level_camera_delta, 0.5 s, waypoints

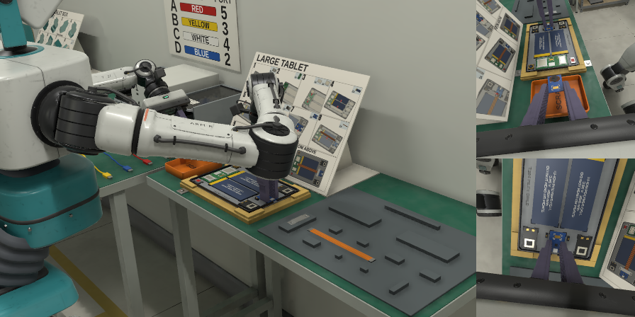R 28 629 1269, 0 100 0, 78 0 62, 16. L -171 592 1516, 47 66 -59, -78 0 -62, 31. Base. Camera 654, -3 39 92, 100 7 0

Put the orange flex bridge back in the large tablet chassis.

R513473480500500500506 L500500500500500500495 B500500500
